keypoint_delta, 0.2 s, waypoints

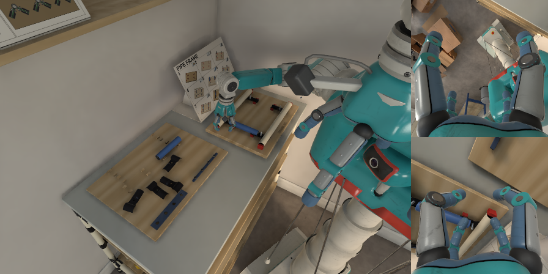R 84 703 797, 1 100 1, -64 0 77, 58, tips 0 -36 123, 36 0 123, 0 36 123, -36 0 123. L 173 224 181, 0 100 0, -57 0 82, 126, tips 0 73 123, 73 0 123, 0 -73 123, -73 0 123. Base. Camera 1616, 0 70 72, 100 0 0

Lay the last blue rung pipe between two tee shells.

R391495455525500527472500470t500500500i500500500m500500500r500500500 L501500499499500500499501500 B500500500
